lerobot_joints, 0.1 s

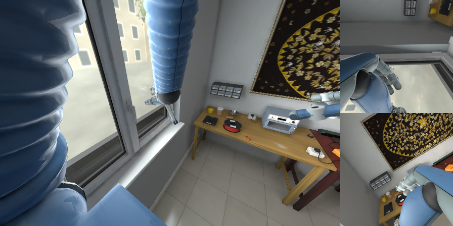R joints 151 64 51 143 51 47 -29, 581 -147 1476, 41 78 -47, 89 -46 2, 154, tips 26 -17 196, 37 167 198, 7 168 200, -22 168 194. L joints 165 -24 -6 137 59 39 -70, 567 478 1372, 9 87 -49, -98 -2 -21, 51, tips 27 -37 198, 42 -113 199, 11 -113 200, -18 -64 107. Torso joints 438. Camera 95 46 1628, 73 47 -49, 54 -84 0
{"right_j1.pos": 151.3, "right_j2.pos": 63.6, "right_j3.pos": 51.0, "right_j4.pos": 142.6, "right_j5.pos": 51.4, "right_j6.pos": 46.9, "right_j7.pos": -29.0, "right_grip.pos": 100, "right_thumb_x.pos": 26.4, "right_thumb_y.pos": -17.4, "right_thumb_z.pos": 196.4, "right_index_x.pos": 37.1, "right_index_y.pos": 167.1, "right_index_z.pos": 198.5, "right_middle_x.pos": 7.0, "right_middle_y.pos": 167.9, "right_middle_z.pos": 199.6, "right_ring_x.pos": -22.1, "right_ring_y.pos": 168.4, "right_ring_z.pos": 193.7, "left_j1.pos": 165.0, "left_j2.pos": -23.7, "left_j3.pos": -5.5, "left_j4.pos": 137.5, "left_j5.pos": 59.0, "left_j6.pos": 38.7, "left_j7.pos": -70.4, "left_grip.pos": 33, "left_thumb_x.pos": 26.6, "left_thumb_y.pos": -36.7, "left_thumb_z.pos": 197.7, "left_index_x.pos": 41.6, "left_index_y.pos": -113.3, "left_index_z.pos": 199.5, "left_middle_x.pos": 10.9, "left_middle_y.pos": -113.4, "left_middle_z.pos": 199.6, "left_ring_x.pos": -18.2, "left_ring_y.pos": -64.4, "left_ring_z.pos": 106.6, "t1.pos": 437.6}

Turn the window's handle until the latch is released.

{"right_j1.pos": 151.4, "right_j2.pos": 63.6, "right_j3.pos": 51.0, "right_j4.pos": 142.6, "right_j5.pos": 51.4, "right_j6.pos": 46.8, "right_j7.pos": -29.1, "right_grip.pos": 100, "right_thumb_x.pos": 26.3, "right_thumb_y.pos": -17.3, "right_thumb_z.pos": 196.4, "right_index_x.pos": 37.1, "right_index_y.pos": 167.0, "right_index_z.pos": 198.5, "right_middle_x.pos": 7.0, "right_middle_y.pos": 167.8, "right_middle_z.pos": 199.6, "right_ring_x.pos": -22.1, "right_ring_y.pos": 168.4, "right_ring_z.pos": 193.7, "left_j1.pos": 164.6, "left_j2.pos": -24.1, "left_j3.pos": -4.0, "left_j4.pos": 133.3, "left_j5.pos": 78.1, "left_j6.pos": 37.9, "left_j7.pos": -88.6, "left_grip.pos": 33, "left_thumb_x.pos": 26.7, "left_thumb_y.pos": -37.1, "left_thumb_z.pos": 197.9, "left_index_x.pos": 41.6, "left_index_y.pos": -113.4, "left_index_z.pos": 199.4, "left_middle_x.pos": 10.8, "left_middle_y.pos": -113.5, "left_middle_z.pos": 199.7, "left_ring_x.pos": -18.2, "left_ring_y.pos": -64.3, "left_ring_z.pos": 106.6, "t1.pos": 437.3}
